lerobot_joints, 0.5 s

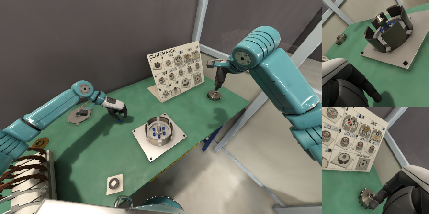R joints 69 30 -44 106 34 -106 54, 557 -190 248, 4 -1 -100, 98 -17 4, 9, tips 15 30 125, 15 63 126, 6 44 74. L joints 46 49 -42 88 89 -70 -53, 491 259 53, 1 -1 -100, -30 95 -1, 8, tips 15 -30 124, 15 -63 125, 6 -44 74. Torso joints 341. Base. Camera 136 8 546, 67 7 -74, 10 -100 0
{"right_j1.pos": 69.1, "right_j2.pos": 30.4, "right_j3.pos": -44.4, "right_j4.pos": 106.3, "right_j5.pos": 34.4, "right_j6.pos": -105.8, "right_j7.pos": 53.8, "right_grip.pos": 9, "right_thumb_x.pos": 14.8, "right_thumb_y.pos": 29.8, "right_thumb_z.pos": 124.7, "right_index_x.pos": 15.5, "right_index_y.pos": 63.3, "right_index_z.pos": 125.8, "right_middle_x.pos": 6.2, "right_middle_y.pos": 43.9, "right_middle_z.pos": 74.0, "left_j1.pos": 46.0, "left_j2.pos": 49.1, "left_j3.pos": -42.2, "left_j4.pos": 87.8, "left_j5.pos": 88.6, "left_j6.pos": -69.7, "left_j7.pos": -52.7, "left_grip.pos": 9, "left_thumb_x.pos": 15.5, "left_thumb_y.pos": -30.2, "left_thumb_z.pos": 124.2, "left_index_x.pos": 15.4, "left_index_y.pos": -63.3, "left_index_z.pos": 125.3, "left_middle_x.pos": 6.4, "left_middle_y.pos": -43.8, "left_middle_z.pos": 73.8, "t1.pos": 340.6, "forward.pos": 0.0, "left.pos": 0.0, "turn_left.pos": 0.0}

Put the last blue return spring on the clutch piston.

{"right_j1.pos": 69.1, "right_j2.pos": 30.4, "right_j3.pos": -44.4, "right_j4.pos": 106.2, "right_j5.pos": 34.4, "right_j6.pos": -105.8, "right_j7.pos": 53.8, "right_grip.pos": 9, "right_thumb_x.pos": 14.7, "right_thumb_y.pos": 29.9, "right_thumb_z.pos": 124.7, "right_index_x.pos": 15.0, "right_index_y.pos": 63.4, "right_index_z.pos": 125.8, "right_middle_x.pos": 6.1, "right_middle_y.pos": 43.9, "right_middle_z.pos": 74.1, "left_j1.pos": 47.9, "left_j2.pos": 47.8, "left_j3.pos": -42.1, "left_j4.pos": 79.9, "left_j5.pos": 92.1, "left_j6.pos": -74.4, "left_j7.pos": -64.1, "left_grip.pos": 9, "left_thumb_x.pos": 14.8, "left_thumb_y.pos": -29.5, "left_thumb_z.pos": 124.2, "left_index_x.pos": 14.9, "left_index_y.pos": -63.0, "left_index_z.pos": 125.3, "left_middle_x.pos": 6.3, "left_middle_y.pos": -43.9, "left_middle_z.pos": 73.8, "t1.pos": 340.6, "forward.pos": 0.0, "left.pos": -0.2, "turn_left.pos": 0.0}
